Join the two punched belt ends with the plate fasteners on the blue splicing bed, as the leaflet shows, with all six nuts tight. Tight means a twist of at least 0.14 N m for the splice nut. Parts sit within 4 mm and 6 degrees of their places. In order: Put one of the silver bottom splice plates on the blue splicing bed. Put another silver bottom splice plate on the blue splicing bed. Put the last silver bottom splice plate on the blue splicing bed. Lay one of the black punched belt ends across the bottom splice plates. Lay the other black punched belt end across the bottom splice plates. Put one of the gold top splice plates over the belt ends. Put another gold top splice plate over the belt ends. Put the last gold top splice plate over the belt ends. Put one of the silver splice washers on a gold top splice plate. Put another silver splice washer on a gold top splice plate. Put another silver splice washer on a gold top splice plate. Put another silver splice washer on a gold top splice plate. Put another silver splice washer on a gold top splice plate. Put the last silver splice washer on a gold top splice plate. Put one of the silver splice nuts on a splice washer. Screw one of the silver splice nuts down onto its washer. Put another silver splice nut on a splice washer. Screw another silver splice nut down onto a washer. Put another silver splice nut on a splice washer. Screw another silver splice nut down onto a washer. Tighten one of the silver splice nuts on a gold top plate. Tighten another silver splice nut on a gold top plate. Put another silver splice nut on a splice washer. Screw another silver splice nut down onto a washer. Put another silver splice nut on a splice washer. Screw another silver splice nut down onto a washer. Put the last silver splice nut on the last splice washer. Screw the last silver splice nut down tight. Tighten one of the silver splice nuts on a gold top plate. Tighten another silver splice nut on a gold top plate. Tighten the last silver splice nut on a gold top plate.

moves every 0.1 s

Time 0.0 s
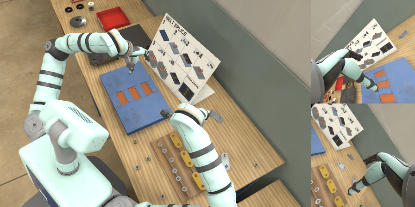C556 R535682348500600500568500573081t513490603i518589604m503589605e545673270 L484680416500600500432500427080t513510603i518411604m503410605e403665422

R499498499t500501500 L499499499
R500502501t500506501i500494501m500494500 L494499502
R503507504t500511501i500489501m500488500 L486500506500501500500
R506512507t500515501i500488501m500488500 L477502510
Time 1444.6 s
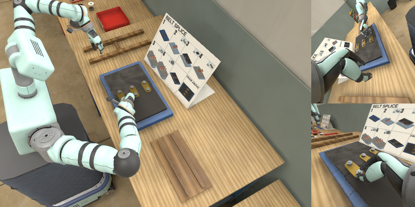C556 R460745419451577542565500576004t513528604i513551605m506537557e476685315 L425722481500600500421501562017t513481604i513440605m505464562e336678511

Rt502519493i504480492m499500497
Rt502517494i503482493
Rt502515495i503485495m499500498
Rt501513496i502487496m500500498
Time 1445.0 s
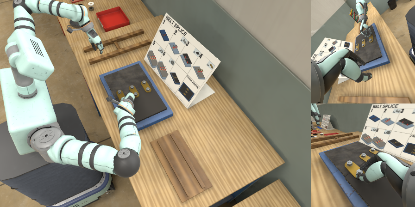C556 R460745419451577542565500576004t513528604i513552605m505537554e476685315 L425722481500600500421501562017t513481604i513440605m505464562e336678511

Rt501510497i502489497m500501498
Ri501489496
Rt501512496i502488495
hold
Rt500509497i501490497
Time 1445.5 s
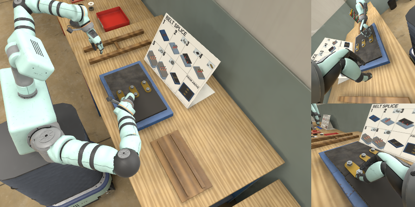C556 R460745419451577542565500576005t513527604i514552605m506538553e476685315 L425722481500600500421501562017t513481604i513440605m505464562e336678511

hold
hold
hold
hold
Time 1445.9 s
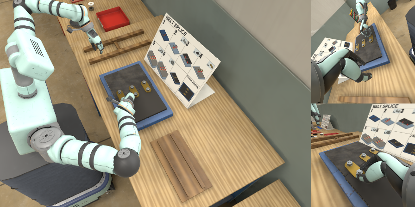C556 R460745419451577542565500576005t513527604i513552605m506538552e476685315 L425722481500600500421501562017t513481604i513440605m505464562e336678511

hold
hold
hold
hold
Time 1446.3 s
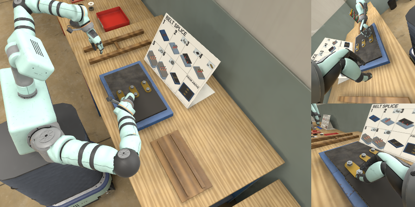C556 R460745419451577542565500576005t513527604i513552605m506538552e476685315 L425722481500600500421501562017t513481604i513440605m505464562e336678511

hold
hold
hold
hold
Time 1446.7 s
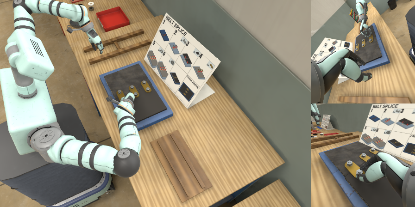C556 R460745419451577542565500576005t513527604i513552605m506538552e476685315 L425722481500600500421501562017t513481604i513440605m505464562e336678511

hold
hold
hold
hold
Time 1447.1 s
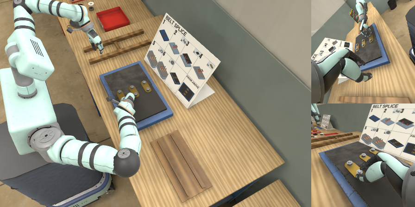C556 R460745419451577542565500576005t513527604i513552605m506538552e476685315 L425722481500600500421501562017t513481604i513440605m505464562e336678511

hold
hold
hold
hold
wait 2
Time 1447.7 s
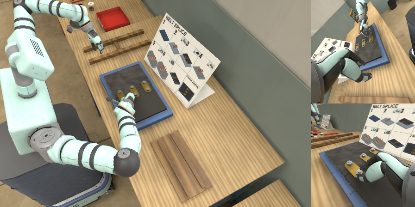C556 R460745419451577542565500576005t513527604i513552605m506538552e476685315 L425722481500600500421501562017t513481604i513440605m505464562e336678511

hold
hold
R499499499500501500500
R499499499500503500500
R499499499500503500500t500512496i502487495
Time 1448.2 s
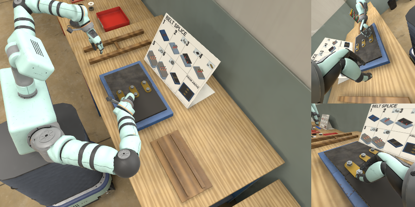C556 R460745419452577543567500574005t513527604i513552605m506538552e476686314 L425722481500600500421501562017t513481604i513440605m505464562e336678511

R499499499500503499500t501514495i503485494
R499499499500504500500t500511497i502487496
R499499499501504500500t501514496i502485495
R499499499501503500500t501511497i502487496
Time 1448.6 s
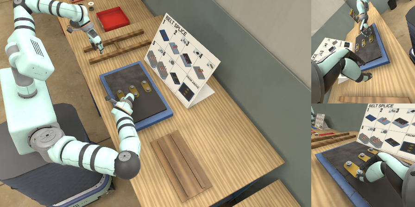C556 R460745419455577545571500571005t512528604i513552605m506538552e476688313 L425722481500600500421501562017t513481604i513440605m505464562e336678511

R499499500500503500500t501510497i502488496
R499500500500504500500t501512496i502485494
R499500499500504500500t501510497i501488496
R499500499500503499500
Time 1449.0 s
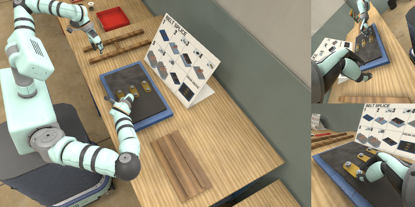C556 R460745419457577547574501567005t512527604i513552605m506538552e477690313 L425722481500600500421501562017t513481604i513440605m505464562e336678511

R499499500500503499500t502512496i502486495
R499499500501504500500t502515495i502483493
R499500500501504500500t503517494i503481492
R499500500500504500500t503510497i502488496
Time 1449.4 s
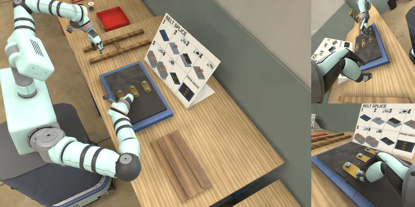C556 R460745419460577550578500563005t512527604i513551605m506538552e477691313 L425722481500600500421501562017t513481604i513440605m505464562e336678511

R499499500500504500500t503512496i503486495
R499500500500503500500t503510497i502488496
R499500500500503500500t503509498i501490497
R499499500500504500500
